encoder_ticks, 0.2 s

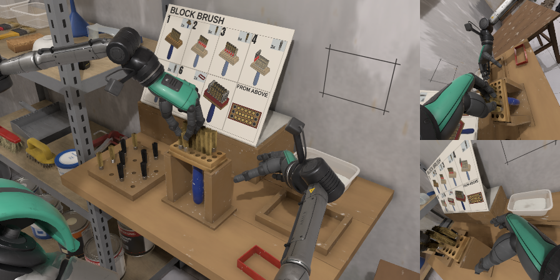R joints 57 47 -44 76 -71 55 -158, 615 -166 146, -19 86 -47, 98 13 -17, 96, tips 15 -12 123, 21 106 124, 4 106 125, -12 107 122, -28 104 102. L joints 95 29 -76 94 80 -65 -5, 548 -28 222, 18 7 -98, -39 92 -1, 6, tips 15 -36 124, 24 -56 126, 6 -57 126, -10 -42 56, -22 -42 51. Torso joints 231. Base. Camera -27 -575 692, 66 54 -53, 63 -78 -1
2700,2581,1551,2909,1244,2670,253,96,15,-12,123,21,106,124,4,106,125,-12,107,122,-28,104,102,3130,2373,1188,3113,2956,1308,1988,6,15,-36,124,24,-56,126,6,-57,126,-10,-42,56,-22,-42,51,231,0,0,2048

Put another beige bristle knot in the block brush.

2700,2581,1551,2909,1244,2670,253,96,15,-12,123,21,106,124,4,106,125,-13,107,122,-28,104,102,3130,2373,1188,3112,2956,1308,1988,9,15,-33,125,24,-58,126,6,-59,126,-11,-42,56,-21,-41,51,231,0,0,2048
